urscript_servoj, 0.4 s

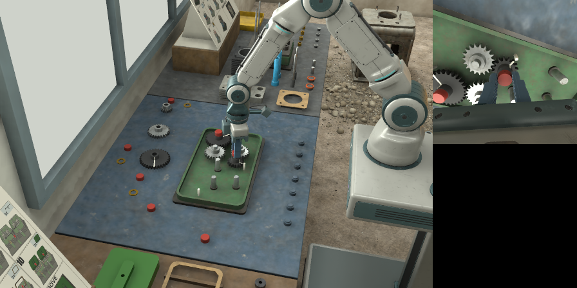R joints 3 37 6 115 -7 28 -15, 519 13 63, 0 0 -100, -40 92 0, 24. Torso joints 518. Base. Camera 282 1265 1039, 19 -78 -60, -97 -24 1
servoj([0.0553, 0.6512, 0.1028, 2.0015, -0.1289, 0.4908, -0.2677])
rq_move(200)
set_torso([0.518])
set_base([0.000, 0.000, 0.0000])

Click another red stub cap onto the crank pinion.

servoj([0.0509, 0.6764, 0.0976, 1.9992, -0.1324, 0.4675, -0.2641])
rq_move(253)
